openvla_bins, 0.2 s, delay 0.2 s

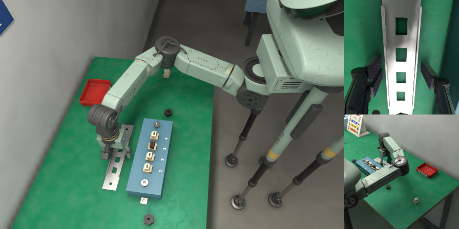R -207 150 928, 2 58 82, 99 10 -9, 68. Base. Camera 857, -2 -58 -81

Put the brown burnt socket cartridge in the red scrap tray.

127 116 112 128 128 128 144 128 128 128
